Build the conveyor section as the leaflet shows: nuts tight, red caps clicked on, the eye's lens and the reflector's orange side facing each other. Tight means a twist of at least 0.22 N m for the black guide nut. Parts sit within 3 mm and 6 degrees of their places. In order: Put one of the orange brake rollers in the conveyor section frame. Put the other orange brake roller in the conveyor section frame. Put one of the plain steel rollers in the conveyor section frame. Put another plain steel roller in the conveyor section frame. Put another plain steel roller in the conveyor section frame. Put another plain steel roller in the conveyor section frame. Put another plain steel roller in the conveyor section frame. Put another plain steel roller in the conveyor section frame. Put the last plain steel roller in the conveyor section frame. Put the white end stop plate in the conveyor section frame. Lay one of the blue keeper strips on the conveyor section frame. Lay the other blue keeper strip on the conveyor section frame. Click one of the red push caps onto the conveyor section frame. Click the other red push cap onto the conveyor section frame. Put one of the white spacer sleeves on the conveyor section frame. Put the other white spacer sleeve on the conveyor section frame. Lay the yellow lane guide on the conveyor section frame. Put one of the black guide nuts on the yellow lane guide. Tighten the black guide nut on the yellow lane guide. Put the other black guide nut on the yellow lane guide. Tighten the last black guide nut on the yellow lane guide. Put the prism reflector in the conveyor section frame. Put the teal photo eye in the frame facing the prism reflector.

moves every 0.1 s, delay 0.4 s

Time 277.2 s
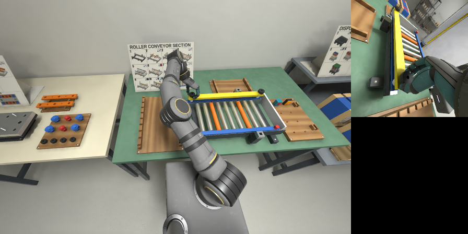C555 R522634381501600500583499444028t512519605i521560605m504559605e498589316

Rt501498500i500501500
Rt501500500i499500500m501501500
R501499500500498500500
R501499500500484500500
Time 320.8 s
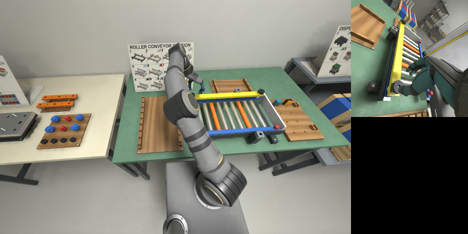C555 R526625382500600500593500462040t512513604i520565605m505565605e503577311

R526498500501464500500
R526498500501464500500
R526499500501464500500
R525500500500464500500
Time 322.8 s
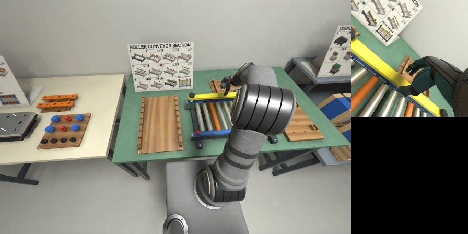C555 R566627382500600500498500600040t512513604i520565605m505565605e538551290

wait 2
B500496500
B500488500
R502500500 B499478500
B499469500
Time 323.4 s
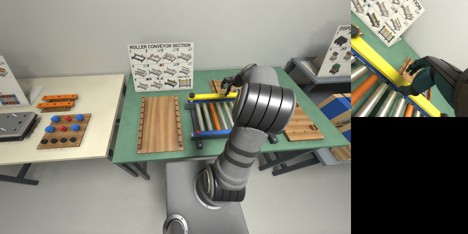C555 R566628382500600500494500600040t512513604i520565605m505565605e539551291

B499460500
B499452500
B499445501
B499439501
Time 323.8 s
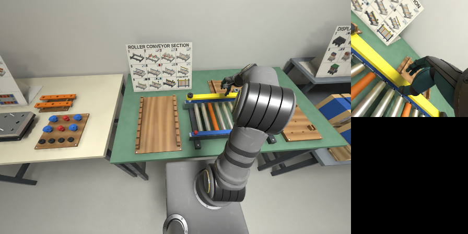C555 R567628382500600500494500600040t512513604i520565605m505565605e540551291

B499434500
B498430500
B498428500
B499426501
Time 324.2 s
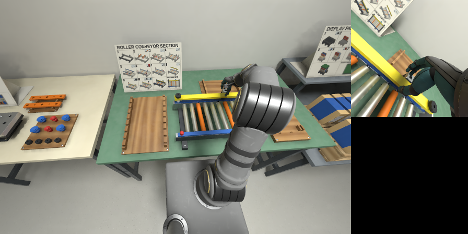C555 R567628382500600500494500600040t512513604i520565605m505565605e543551291

B499426501
B499427500
B498431500
B498435500
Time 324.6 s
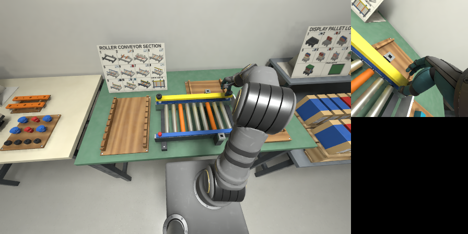C555 R567628382500600500494500600040t512513604i520565605m505565605e543551291

B499440500
B499446500
B499453501
B499461501
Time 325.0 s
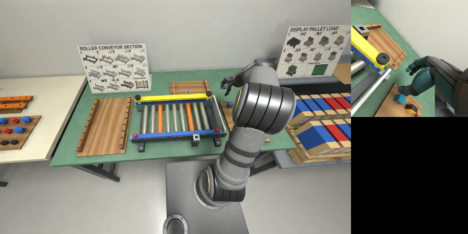C555 R566628382500600500494500600040t512513604i520565605m505565605e539551291

B499470500
B500479500
B500489500
hold
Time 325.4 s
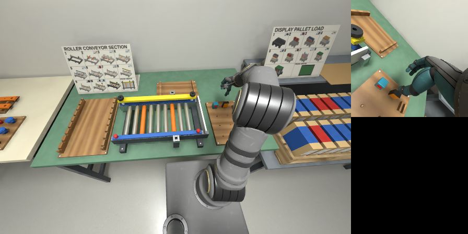C555 R566628382500600500494500600040t512513604i520565605m505565605e539551291

hold
hold
hold
R501502500
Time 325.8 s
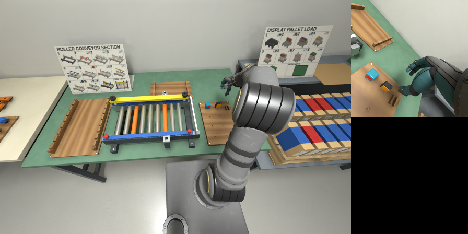C555 R566628382500600500494500600040t512513604i520565605m505565605e539551291

R500510500
R499521500
R498533500
R498541500
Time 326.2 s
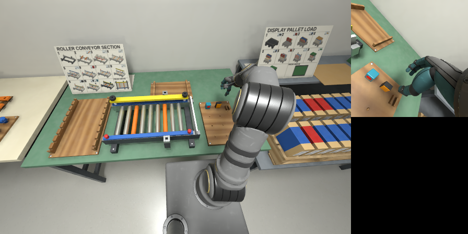C555 R567628382500600500494500600040t512513604i520565605m505565605e539551291

R499539500
R499532500500501499500
R499520500
hold
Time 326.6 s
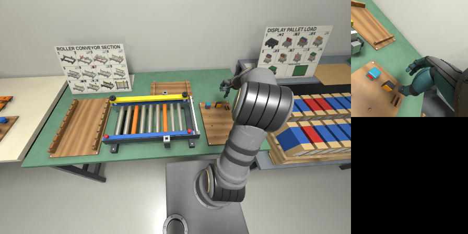C555 R566633382500600500494500600040t512513604i520565605m505565605e540552293

hold
hold
hold
R501505500t501505500i500495500m500495500
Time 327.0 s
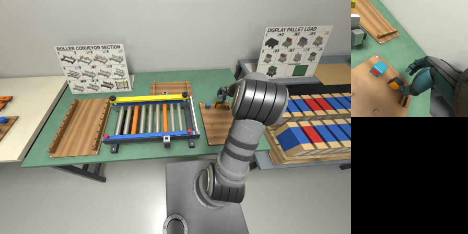C555 R566645382500600500495500600040t512513604i520565605m505565605e542555297

R502512500499499501500
R502517500i500495500
R502518500t500501500i500499500m501500500
R501517500t500506499i500498499m500498499
R500515500t500499500i500499500m501500500
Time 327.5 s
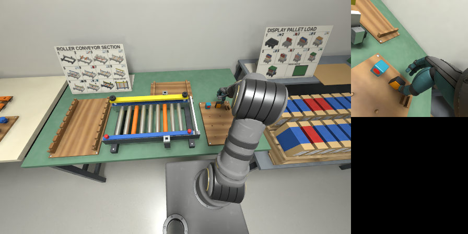C555 R566646382500600500495500600036t512515604i520563605m505563605e542555298

R500510500t500504500i500497500m500497500
R500505500t500499501i500500501m500500501
Rt500504500i500499500m500499500
Rt500499500i500501500
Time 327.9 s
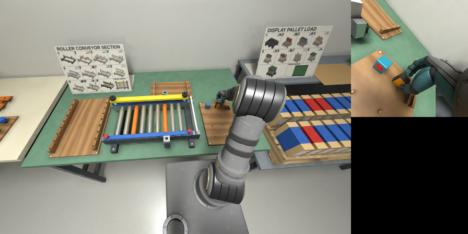C555 R566651382500600499494501600030t513518604i520560605m505561605e544557300

Ri500501500
Rm500501500
Rt500504500i500495500m500496500
Ri500495500
Ri500495500
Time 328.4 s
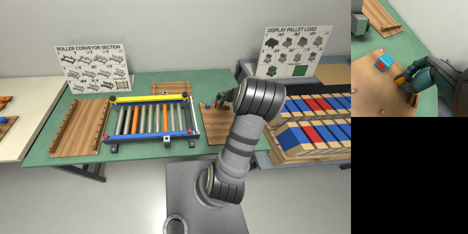C555 R566654382500600499494501600026t513521604i520558605m506559605e545557301

Rt500504500i500495500m500496500
Rt500503500i500495500m500496500
Rt500503500i500495500m500496500
Rt500499500i500500499m500495500
Rt500503499i499498499m500499500
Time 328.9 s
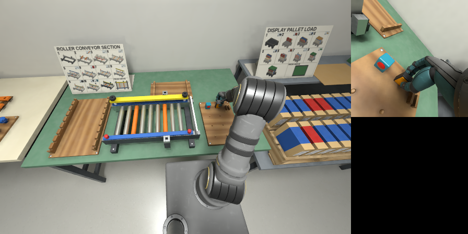C555 R566654382500600499494501600020t513523604i520555605m506556605e545557301

Rt501509498i499496499m499498499
Rt501515496i499493499m499497498
R500495500i499493498m499495498
R501487500t501514496i499491497m500494497
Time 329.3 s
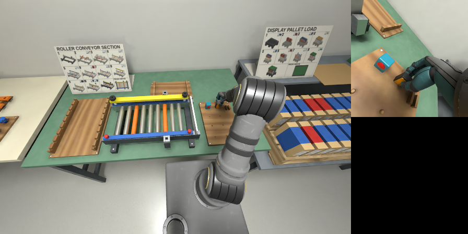C555 R566654382500600499494500600015t513524605i520551606m506552605e545557301

R500478500
R500472500
R496470497500495500500
R489468491500487500500
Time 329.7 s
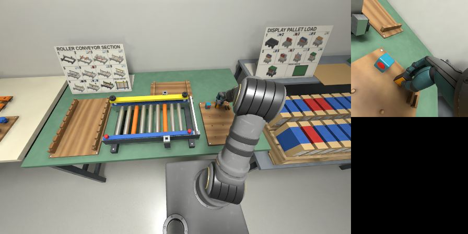C555 R566654382500600499494501600013t513526604i520551606m505552605e545557301

R482469485500478500500
R475472479500471500500
R471476476500466500500
R469480474500464500500
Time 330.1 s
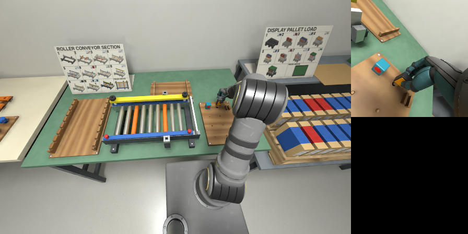C555 R566647382500600500494500600013t513526604i521550605m505552605e542555298

R469482474500463501500
R469485474499463501500
R469486474499463501500
R468487474499463500500
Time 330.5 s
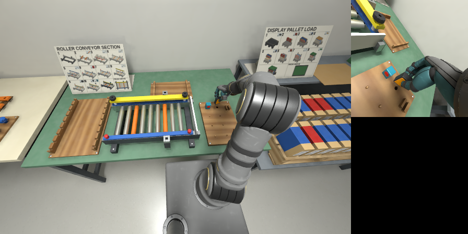C555 R559636376500600500465500594013t512526604i521550605m506552605e542551290

R468488474500463500500
R468489474500463500500
R469489474500463501500
R469490474499463501500
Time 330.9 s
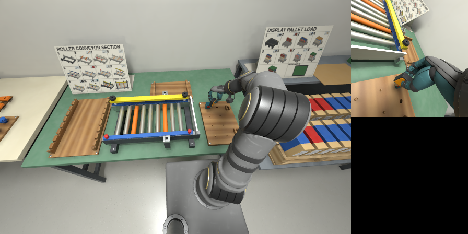C555 R548631367500600500430500571013t512526604i521550605m506552605e541550286

R468490474499462501500
R468491474499462500500
R468491474500463500500
R469492474499463500500
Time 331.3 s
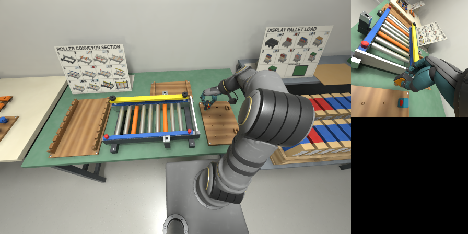C555 R538627358501600500407501537013t512526604i521550605m506552605e540549284

R469492474499464500500
R469493474499463501500
R469493474499464501500
R469494474500464501500
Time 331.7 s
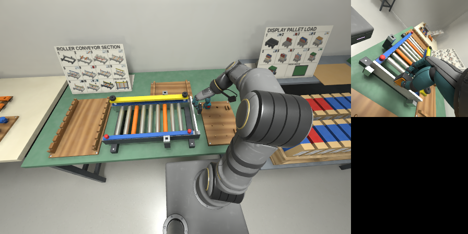C555 R527624349501600500400501494013t512526604i521550605m506552605e538549283

R469495474500464500500
R469495474500463500500
R469496474499463500500
R469496474499463500500t503514495m500495498
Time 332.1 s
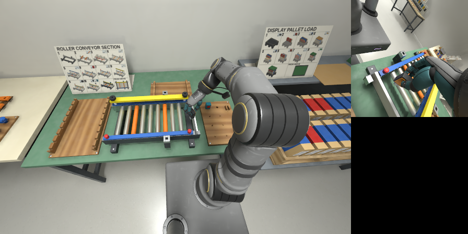C555 R518622342501600500409501459013t512526604i521550605m506552605e536548282

R469498474500464500500
R469499474500464500500
R470501474500465500500
R471503476499466500500
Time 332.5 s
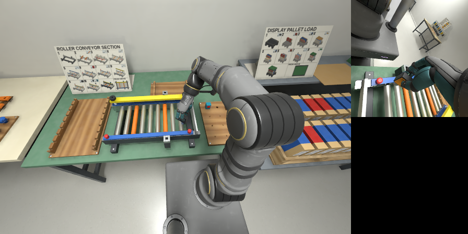C555 R506620332501600500438501422013t512526604i521550605m506552605e534548282

R475506479499470500500
R481509484500477501500
R488509489500485501500
hold
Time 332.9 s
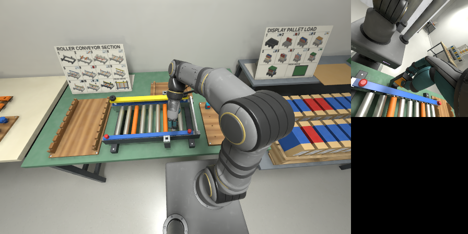C555 R496619323501600501475501403013t513526604i521550605m506552605e531549282

hold
hold
hold
R501501500
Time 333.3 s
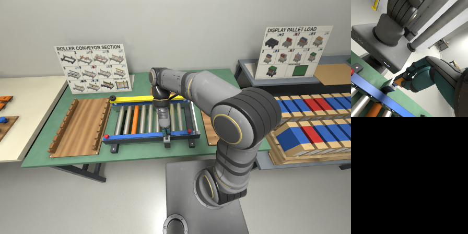C555 R489622317501600500503500400013t513526604i521550605m506552605e528549284

R500503500500502499500
R500505499501503498500
R500506499
R501507499
R501507500t502513496i498491497m499495499
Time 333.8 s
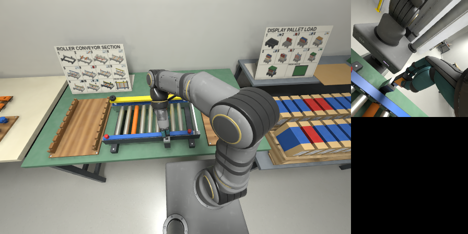C555 R488623316500600500507500400013t513526604i521550605m506552605e528549284

R501507500
R501507500
R501507500
R501507501
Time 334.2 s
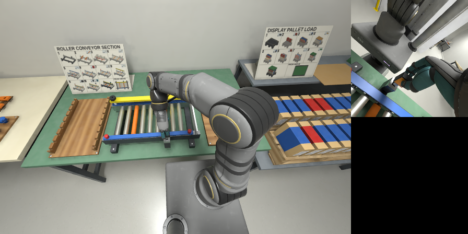C555 R488625316502600501504501400013t513526604i521550605m506552605e527550284

R501507501
R501507501
R501506500
R501504500
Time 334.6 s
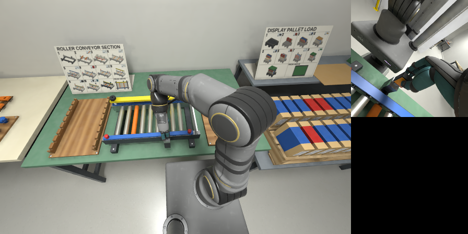C555 R488627316502600501504501400013t513526604i520551606m505552605e527550285

hold
hold
R500500501m500495498
Rt501506499i499496499m500498499
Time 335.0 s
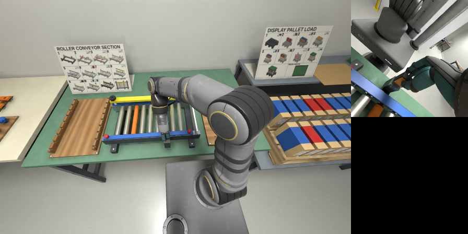C555 R488630316502600501504501400013t513526604i520551606m505552605e527550286

Rt500499500i500501500m499500500
Rm500501500
Rt500499500i500502500m500502500
Rt500498500i500502500m500503500
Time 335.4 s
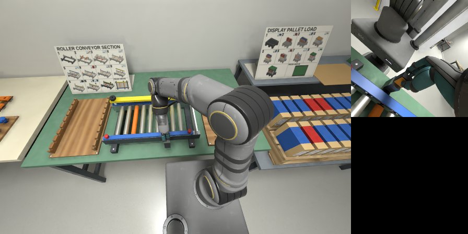C555 R488630316502600501504501400013t513526604i520551606m505552605e527550286

Rt500497500i500504500m500504500
Rt500491500i500510500m500509500
Rt500491500i500512500m500510500
Ri500509500
hold
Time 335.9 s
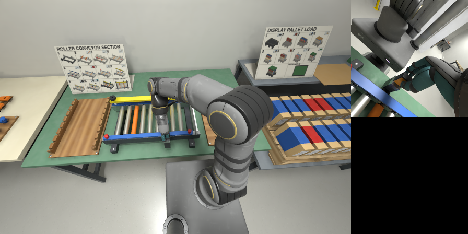C555 R488630316502600501504501400017t513524604i520553606m505553605e527550286

hold
hold
R501494500
R501486500
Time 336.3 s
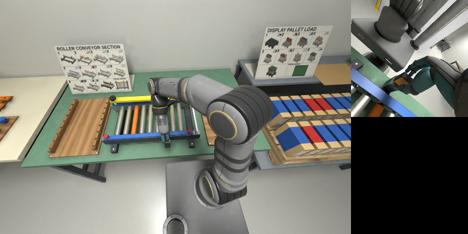C555 R488630316502600501504501400034t513516605i520563606m505562605e527550286

R503477503500502500500
R507472507500505500500
R517475518500512500500
R529483530499520500500
R540494543499528501500
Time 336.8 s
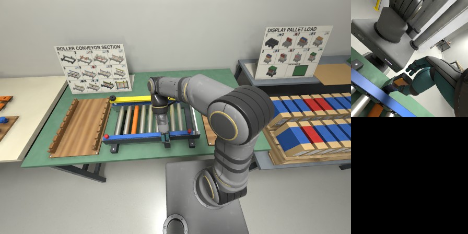C555 R488629316502600501504501400039t513514604i520565606m505565606e527550286

R547503550499533501500
R550510553500535500500
R551515554500536500500
R552518554501536500500
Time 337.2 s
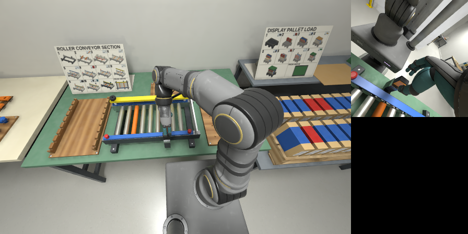C555 R492621321502600501493501400039t513514604i520565606m505565606e529549284

R552520554501537500500
R552522554501537500500
R552524554501537500500e516521534
R552526555501536501500e517524535
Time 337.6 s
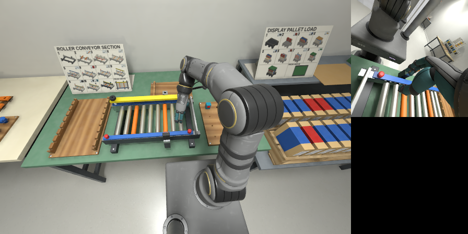C555 R505622335501600500461500408039t513514604i520565606m505565606e533551291

R552528554501536501500
R550529553501536500500
R548531551501535500500
R540529543501529500500
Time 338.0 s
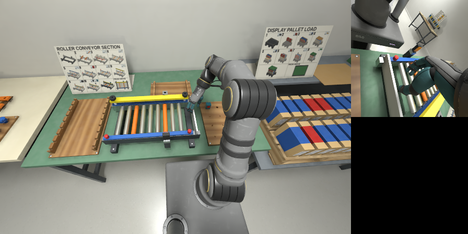C555 R525630355501600499423500436039t513514604i520565606m505565606e538557301

R531526533501522500500
R518519520501513500500
R509511510501507500500
hold
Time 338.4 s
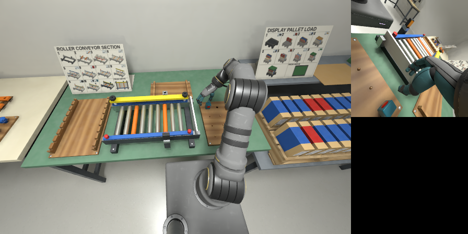C555 R541639372500600499404500473039t513514604i520565606m505565606e545566313

hold
hold
hold
R499504500501501500500
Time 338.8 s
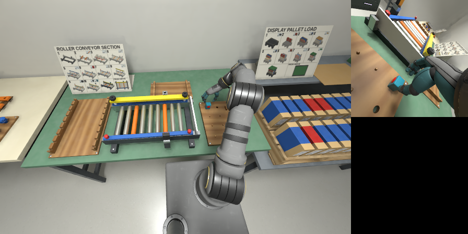C555 R549646381500600499400500492039t513514604i520565606m505565606e549574318

R499509500501503499500
R499515500
R499518500
R500520500
R500518500
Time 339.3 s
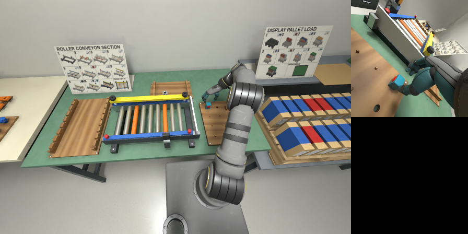C555 R550647381500600500400500493039t513514604i520565606m505565606e550574318

R500512500
R500506500
hold
hold
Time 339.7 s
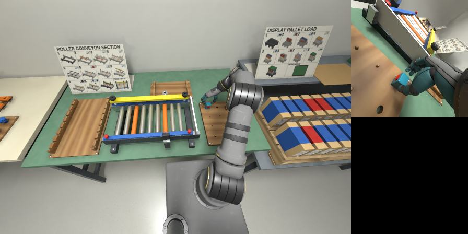C555 R549652381501600501400501496039t513514604i520565606m505565606e550575318

hold
Rt500506500i500494500m500495500
hold
Rt500506500i500493500m500494500
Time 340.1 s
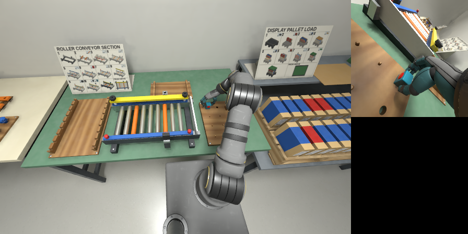C555 R549656381501600501400501496039t513514604i520565606m505565606e550576319

Rt500505500i500493500m500494500
Rt500499500i500493500m500494500
Rt500503499i499497499m500498499
Rt501511497i499496498m500497498
Rt501519496i499495498m500496498
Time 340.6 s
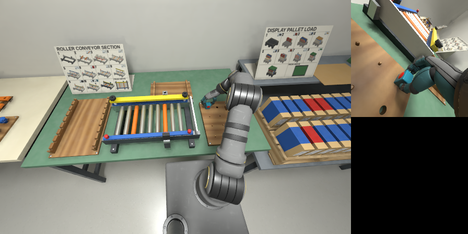C555 R549656381501600501400501496029t513518605i520560606m505560606e550576319

R500495500t501518496i499493498m500494498
R500486500i499491498m500493498
R500477500m500492497
R500471500
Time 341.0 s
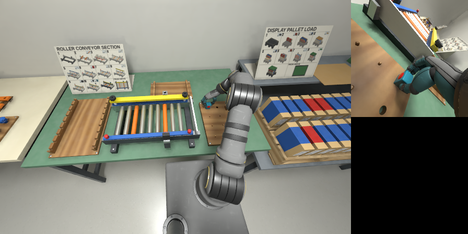C555 R549656381501600501400501496026t513519604i520557605m505558605e550576319

R498463501m499492497
R493452501
R482443503
R467438505
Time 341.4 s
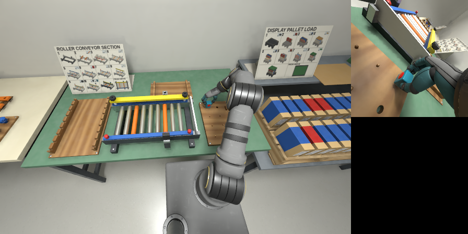C555 R549653381501600501400501496025t513520604i521557606m506558605e550574318

R451441508
R438449509499499501500
R429461511
R423473512e471501503
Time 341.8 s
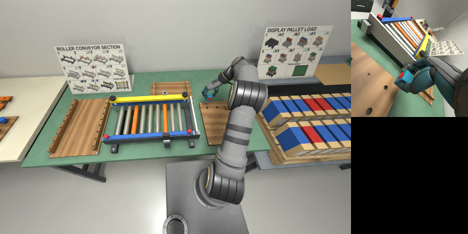C555 R547638382501600501400501496025t513520604i521557606m505558605e548569315

R420484512500499500500
R417493512
R419502512500499500500
R422511512500499501500
